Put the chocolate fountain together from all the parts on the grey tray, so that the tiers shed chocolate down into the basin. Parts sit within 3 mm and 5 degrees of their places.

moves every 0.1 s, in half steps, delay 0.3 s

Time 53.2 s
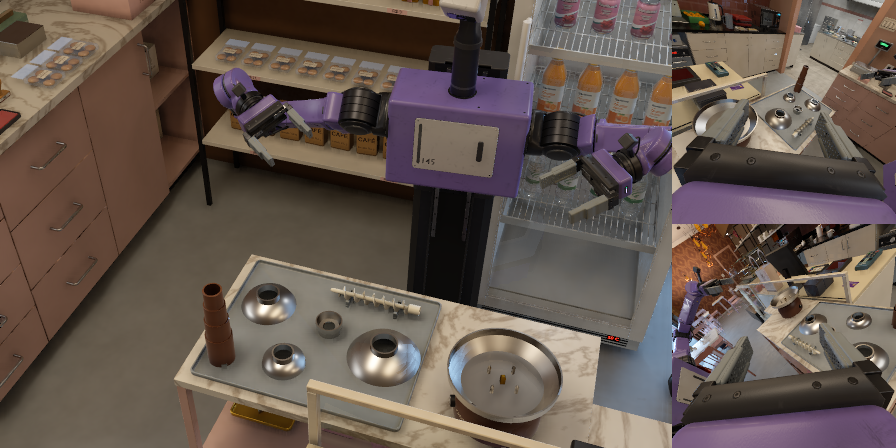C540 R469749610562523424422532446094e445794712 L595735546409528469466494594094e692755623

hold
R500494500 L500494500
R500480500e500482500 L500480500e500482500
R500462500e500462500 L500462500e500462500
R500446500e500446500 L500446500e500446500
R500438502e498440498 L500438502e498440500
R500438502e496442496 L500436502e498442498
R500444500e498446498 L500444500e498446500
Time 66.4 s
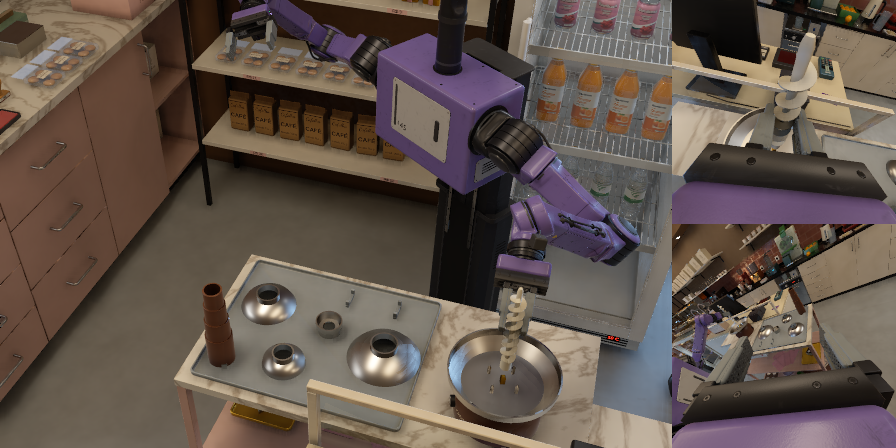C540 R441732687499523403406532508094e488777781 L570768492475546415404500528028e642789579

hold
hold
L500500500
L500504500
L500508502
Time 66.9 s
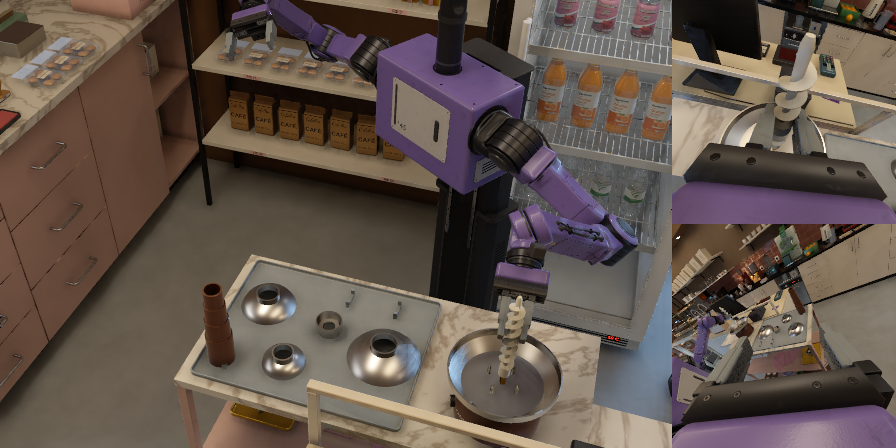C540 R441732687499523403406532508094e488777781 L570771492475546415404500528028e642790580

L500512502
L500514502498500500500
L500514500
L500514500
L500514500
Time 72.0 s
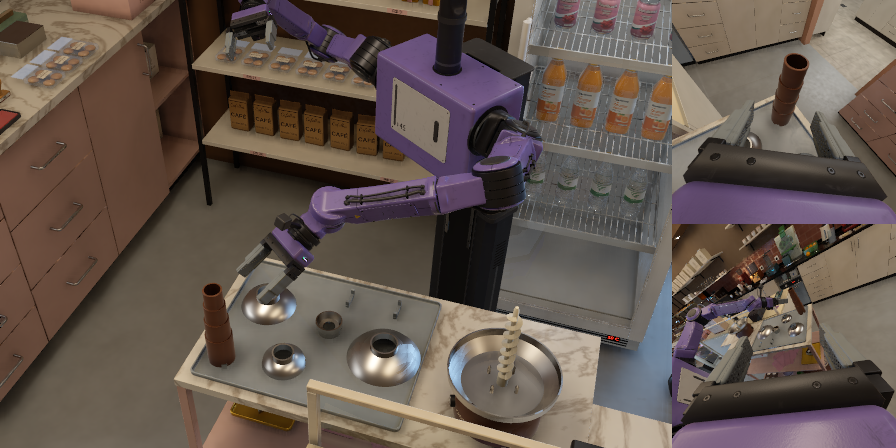C540 R441732687499523403406532508094e488777781 L447785538428555457450501586080e567732555

hold
hold
L484504490500500500494
L466510481500500500488
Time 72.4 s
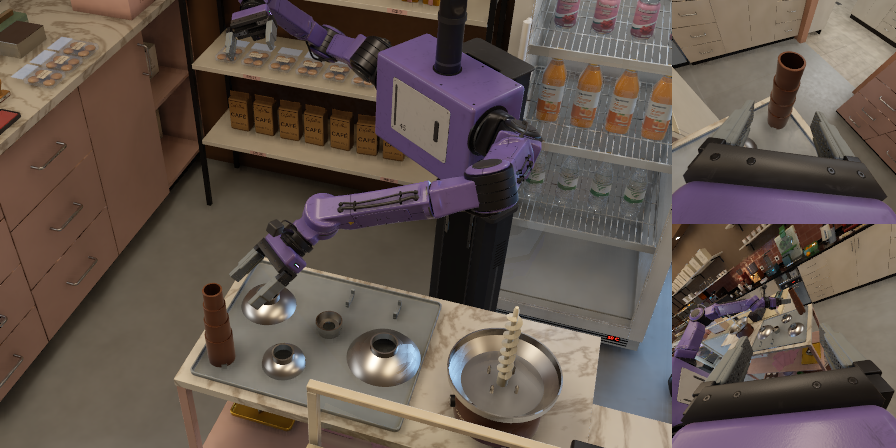C540 R441732687499523403406532508094e488777781 L446786538427554459451500587080e566733555

L450514473
L444518469500500500496
L446516469
L450514471
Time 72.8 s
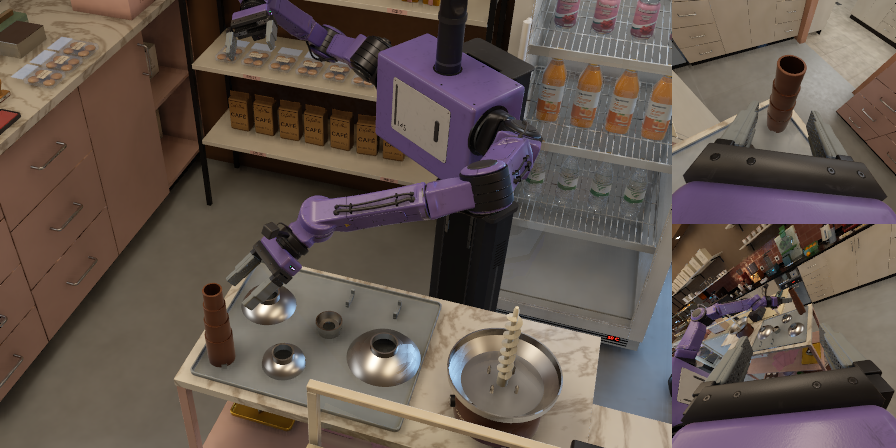C540 R442732687499523403406532508094e488777781 L442786536427554459451500587068e564734556

L458512475
L464510479
L476506486
L488504492500500502497
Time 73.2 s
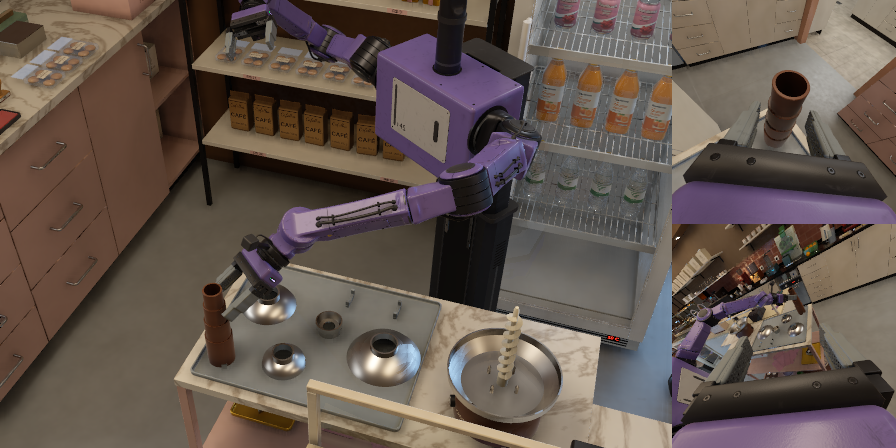C540 R441732687499523403406532508094e488777781 L433789531427555459451500587064e555738559

hold
hold
hold
hold
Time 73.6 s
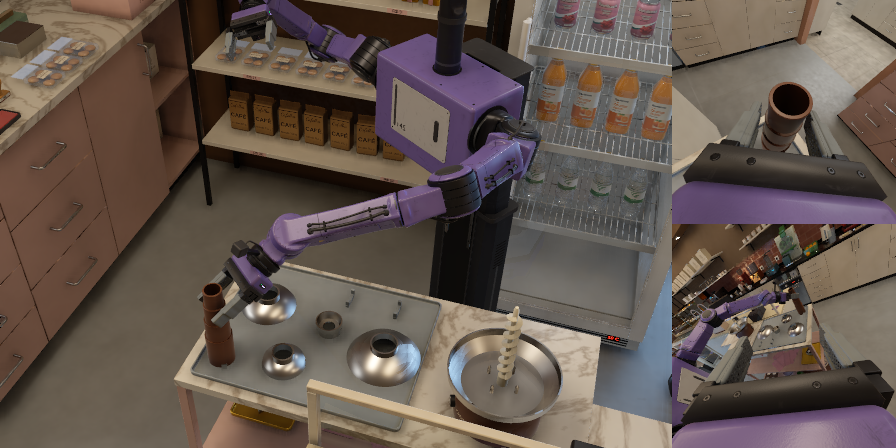C540 R441732687499523403406532508094e488777781 L429790528427554459451500587061e550741562

hold
L500500500500500498460
L500500500500500500460
L500498500500500500460
L500498502500500500490
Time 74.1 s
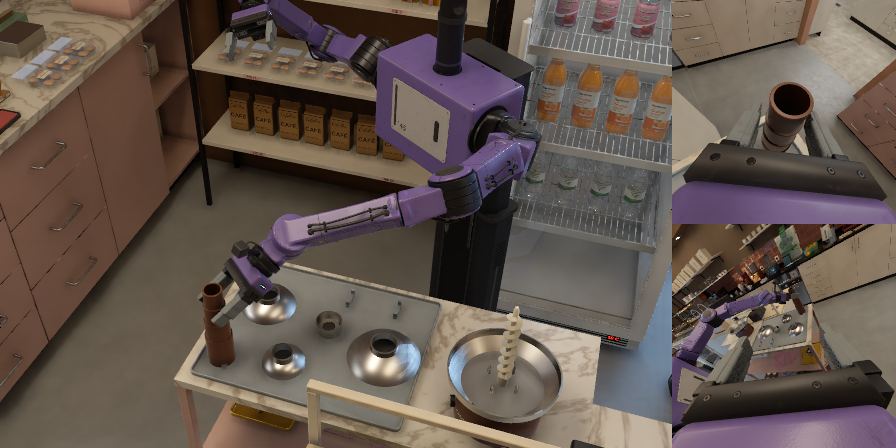C540 R441732687499523403406532508094e488777781 L429791528427554459451500587059e551741561

L500498502500500500490
L500498502500500500490
hold
L502498500
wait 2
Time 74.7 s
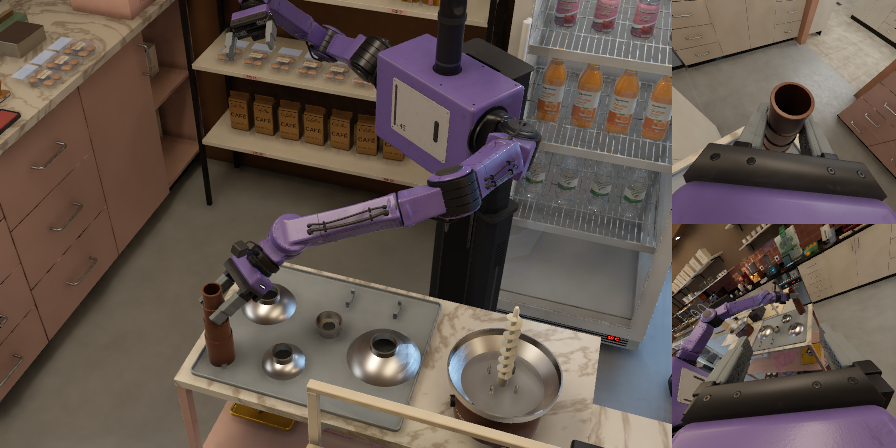C540 R441732687499523403406532508094e488777781 L429791528427554459451500587044e550741562

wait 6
L502472500
L504444500
L522414494500496500500
L544400489500492500500
L574400481500486500500
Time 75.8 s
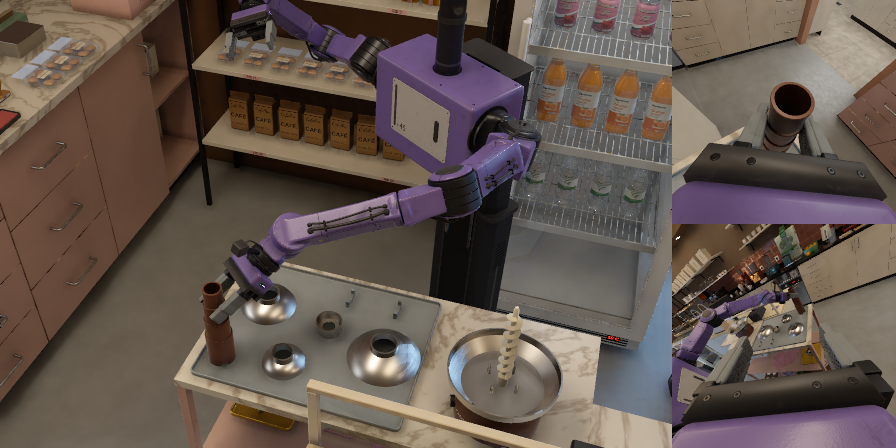C540 R441732687499523403406532508094e488777781 L429789528427554459451500587044e551741562

L598408475500480500500
L612416468500478500500
L618418466500476500500
L618420466500476500500
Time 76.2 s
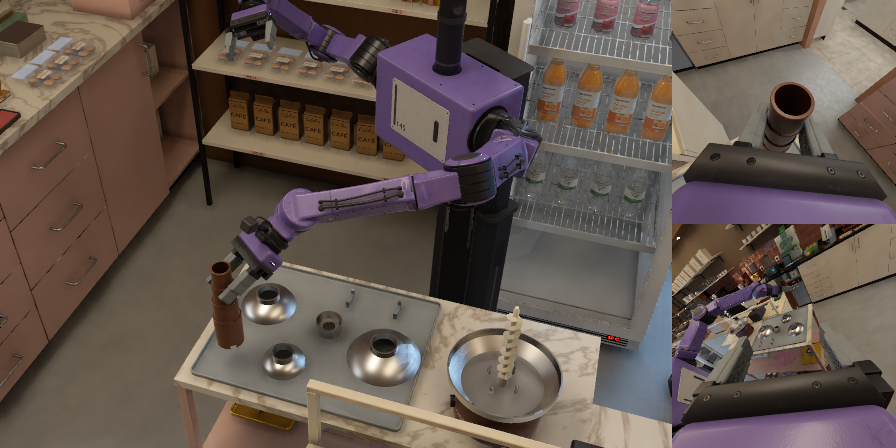C540 R441732687500522403406532508094e488777781 L437773526429554455446500584044e557732560

L618420468500474500500
L618420468500476500500
L618420468500476500500
L620420468500476500500
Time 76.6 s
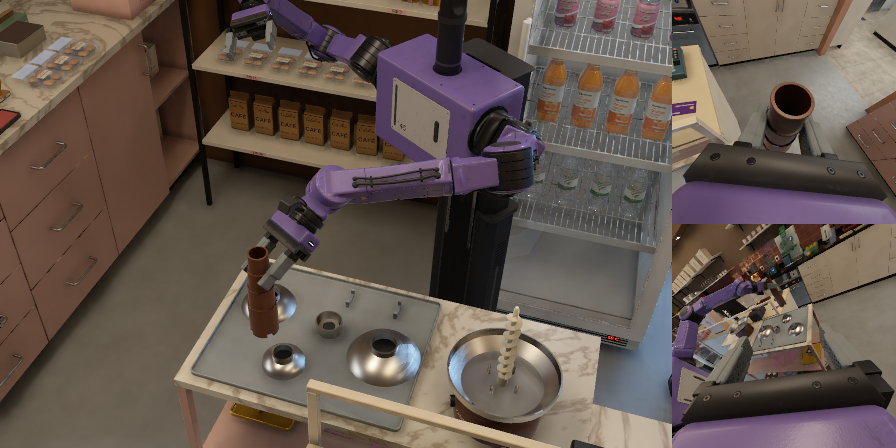C540 R441732687500522403406532508094e488777781 L459758520437554445434500575044e577722557

L618420468500474500500
L618420468500474500500
L618420468502474500500
L620422468500476500500
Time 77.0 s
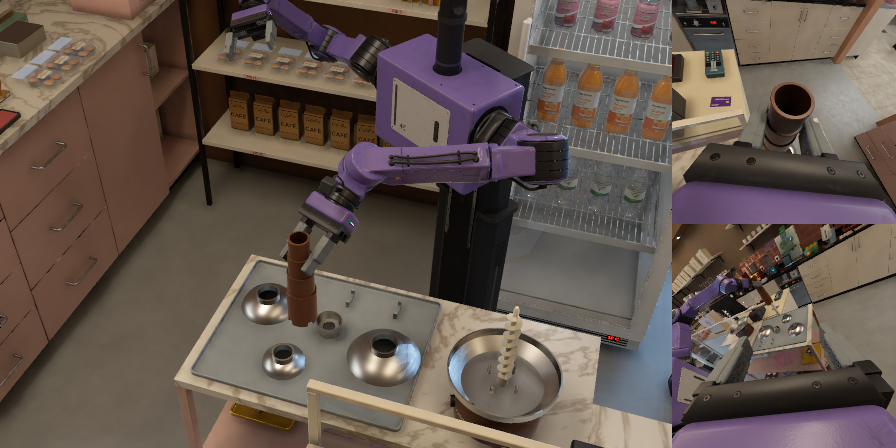C540 R441732687500523403406532508094e488777781 L479744515445554436424500566044e593718558

L620422470500476500500
L622426468500476500500e564514505
L622428468500476500500e556530497
L622434468500476500500e548544489
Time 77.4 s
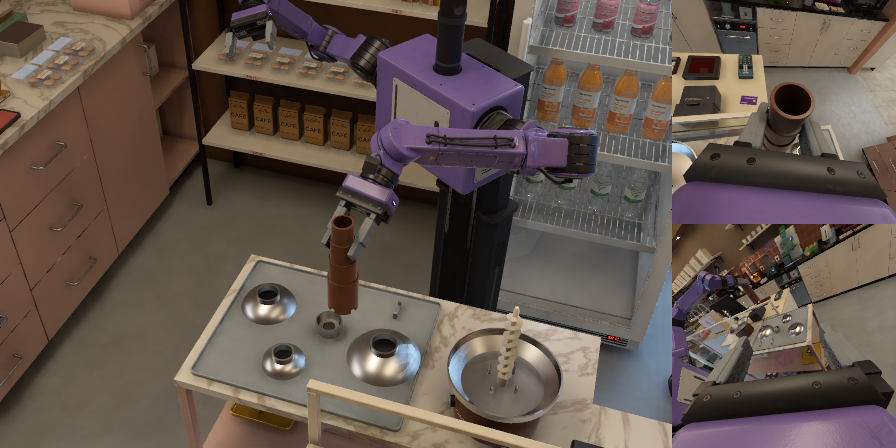C540 R441732687500522403406532508094e488777781 L499731509454554429416500554044e606717560

L624436468500476500500e542548489
L626444466500476500500e538550489
L628450466500476500500e534550489
L630462466500476500500e536554491
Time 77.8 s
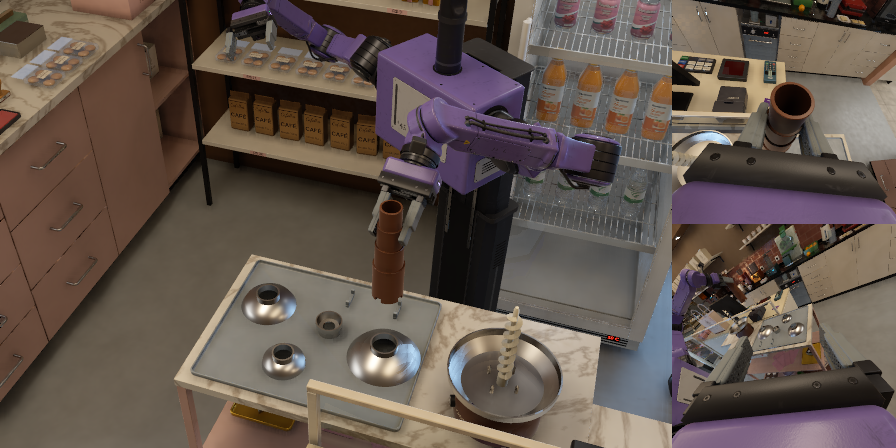C540 R441732687500523403406532508094e488777781 L519719504464554424410500543044e615723559

L632470466500478500500e534554493
L632482468500478500500e536556497
L632490468500480500500e538556501
L628496468500480500500e536556503
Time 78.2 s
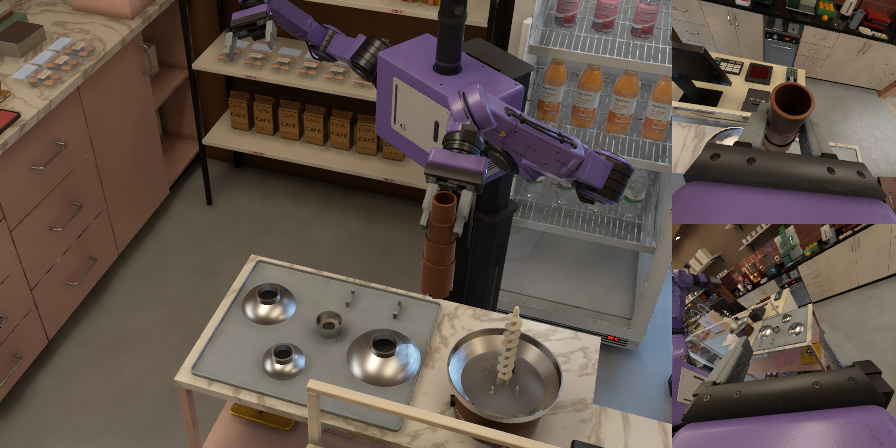C540 R441732687500523403406532508094e488777781 L538713499473554421405500533044e619730558

L622502468500482500500
L596516475500486500500
L568524483500490500500
L536522491
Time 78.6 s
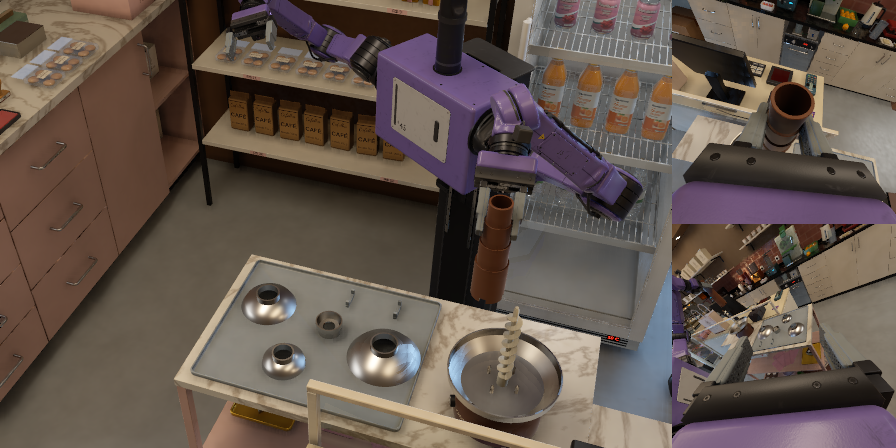C540 R441732687500523403406532508094e488777781 L562711493482554418402500521044e627741558

hold
hold
hold
hold
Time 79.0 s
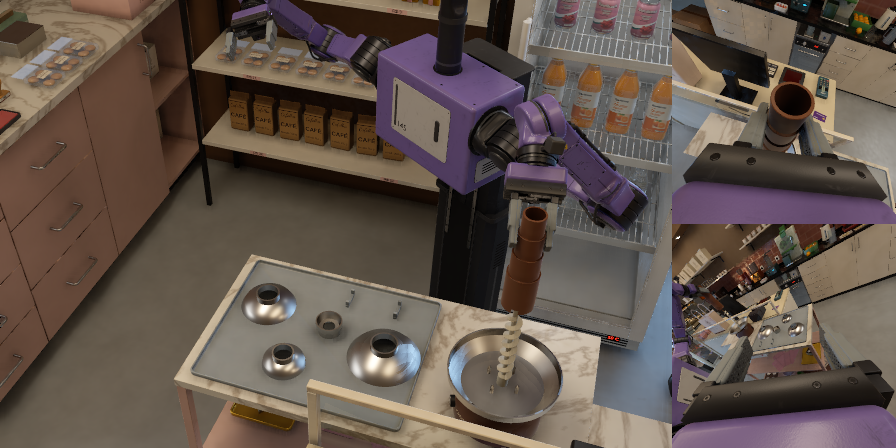C540 R442732687499523403406532508094e488777781 L570715491486554417401500517044e630746558

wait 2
L500514500
L500528500
L500540500
L500544502
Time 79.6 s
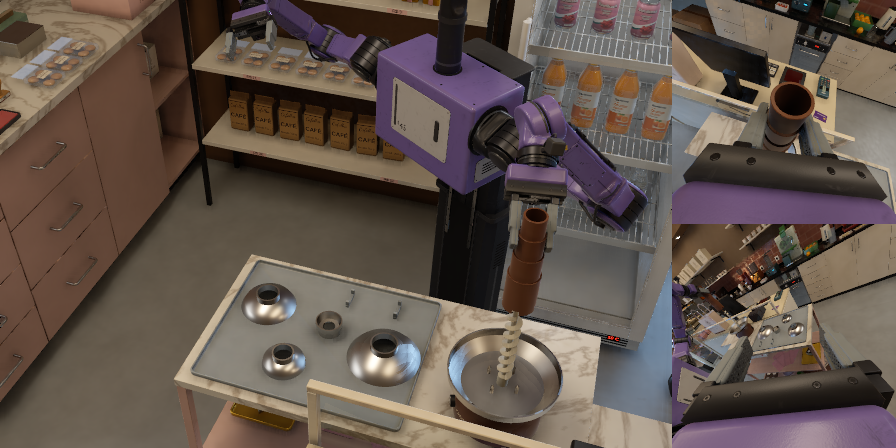C540 R441732687499523403406532508094e488777781 L570715491486554417401500517044e630747559

L502548502
L500554502
L500564502
L500578500
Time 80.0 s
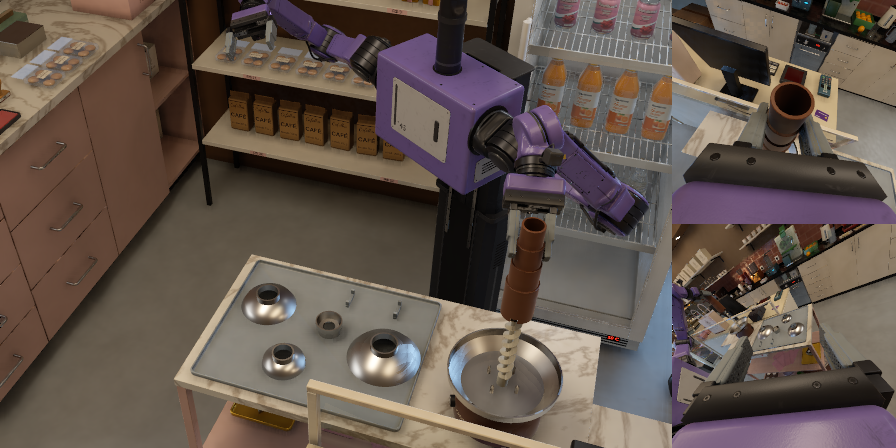C540 R441732687499523403406532508094e488777781 L570721491486554417401500517044e632751559

L500586500
L500590500
L500590502
L500590502e524548530
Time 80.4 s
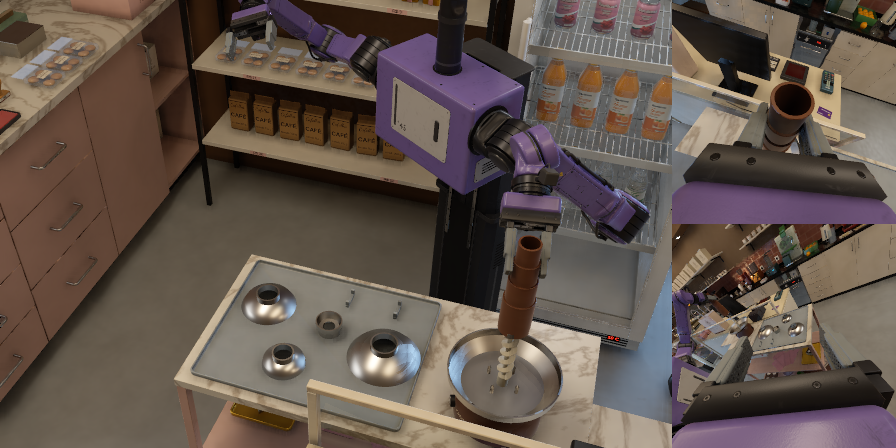C540 R441732687499523403406532508094e488777781 L570733491486554417401500517044e636761562

L500590502
L500588502
L500578502
L500564502
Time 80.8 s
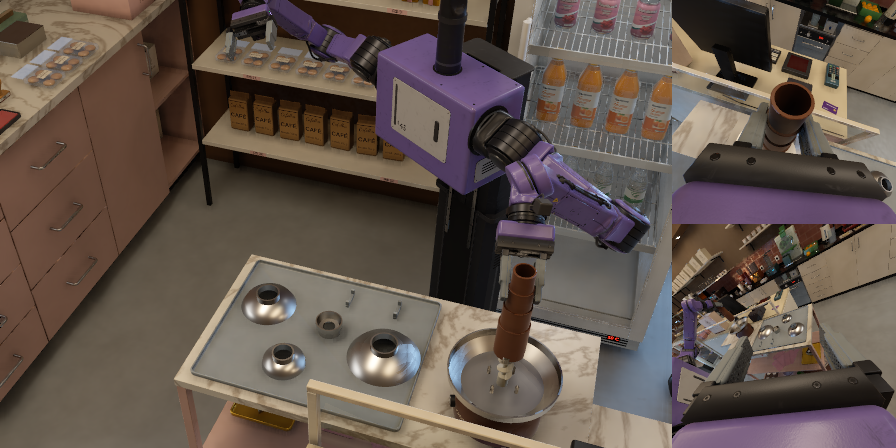C540 R441732687499523403406532508094e488777781 L570749491486554417401500517044e639769567

L500546502
L500534502
L500524500
L500522500
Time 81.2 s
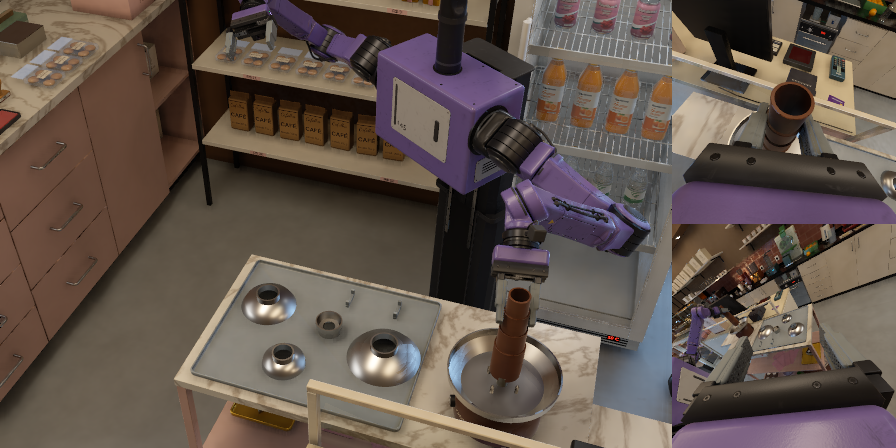C540 R441732687499523403406532508094e488777781 L570760491486554417401500517044e641774570

L500522500
L502520502
L502514502
hold
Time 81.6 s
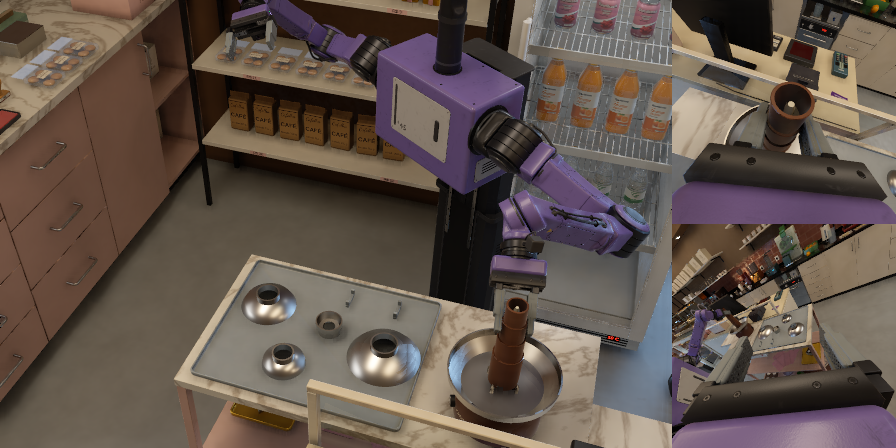C540 R441732687499523403406532508094e488777781 L570766491486554417401500517044e642777572

hold
hold
hold
hold
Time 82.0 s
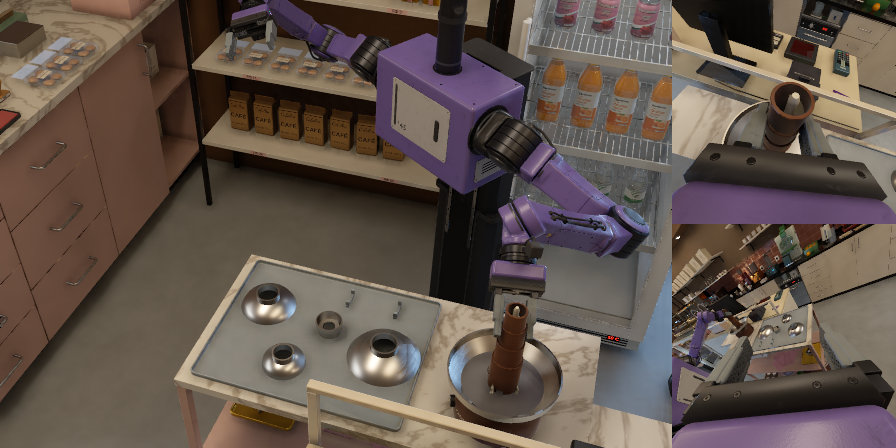C540 R441732687499523403406532508094e488777781 L571769491486554417401500517044e643778573

L498502500
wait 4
L500500500500500500500
hold
hold
hold
L500500498500500500528
hold
hold
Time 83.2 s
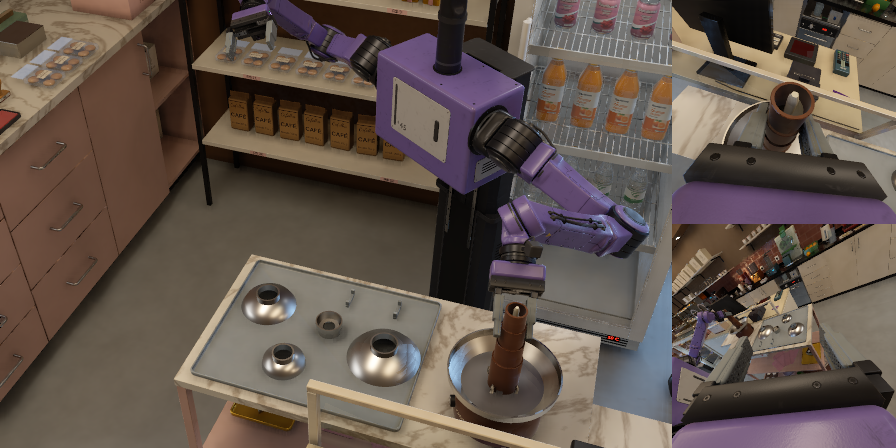C540 R441732687499523403406532508094e488777781 L570769491486554417401500517044e643778573

L500500500
hold
hold
hold
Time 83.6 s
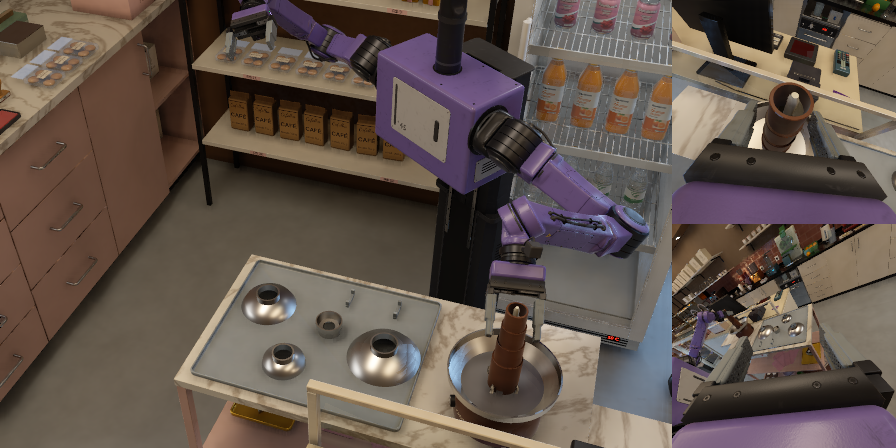C540 R441732687499523403406532508094e488777781 L570769491486554417401500517072e643778573

L502494524
L507488552
L507474584
L504458602500502500506
L485438600502506500500
L465420589502510500505
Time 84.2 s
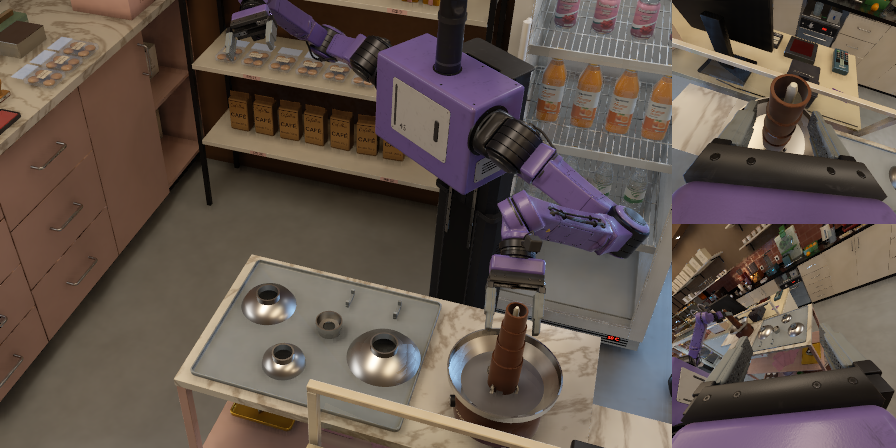C540 R441732687500523403406532508094e488777781 L571767498486554417401500517072e644779575

L447406575504514498500
L437400565504516498506
L427406563506518498500
L419418565506520498504
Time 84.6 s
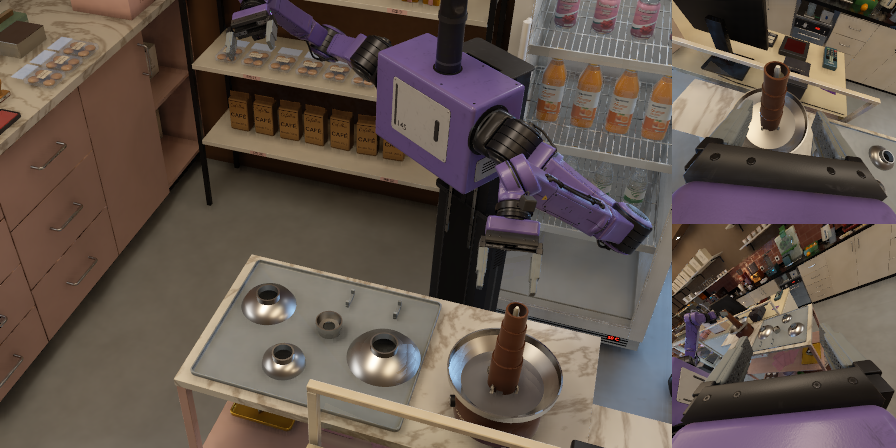C540 R441732687499522403406532508094e488777781 L568757512483554418402500520083e645777575

L413460563506524498500
L411506557504526498500
L419554543504524498500
L430582529504522498500
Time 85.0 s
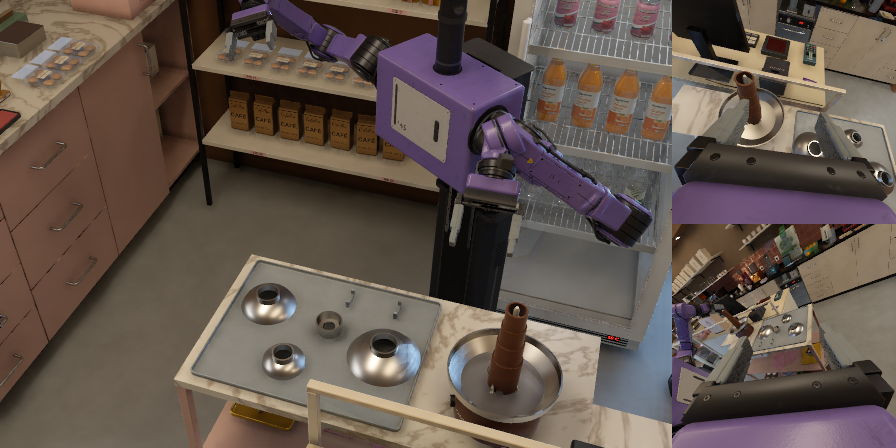C540 R441732687499523403406532508094e488777781 L556742523475557422405500531093e638762564

L442600519504518498500
L452606513504516500500
L456608511504516500500
L458608509504514500500
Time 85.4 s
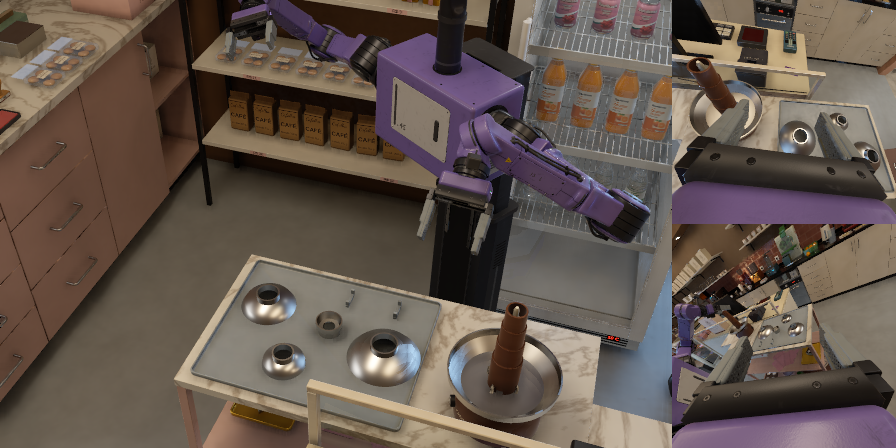C540 R441732687499523403406532508094e488777781 L541752530465559427410501544093e635758561

L460610509504514500500
L460612509504514500500
L460610509504514500500
L460610509502516500500
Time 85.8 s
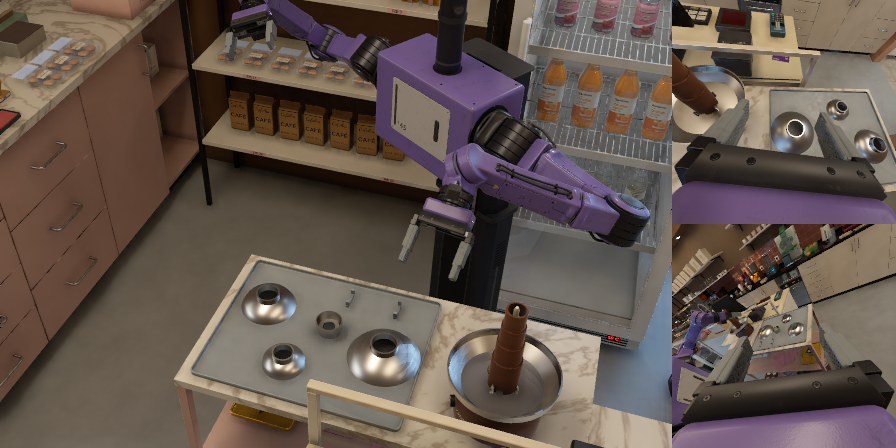C540 R441732687499523403406532508094e488777781 L534770531460561431414501551093e636761562

L460610509502516500500
L462608509502514498500
L464602509504514498500
L468592508504512500500
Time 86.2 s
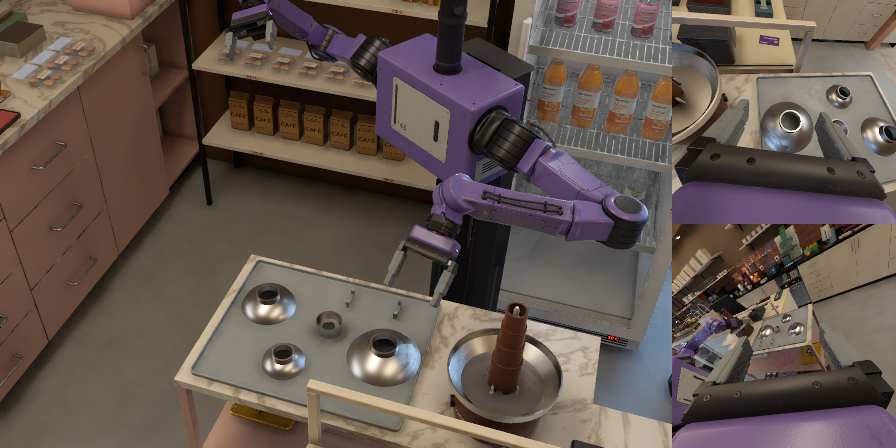C540 R441732687499523403406532508094e488777781 L527788533455562436418501558093e635761562

L478564506
L490534504
L498512502500502500500
hold
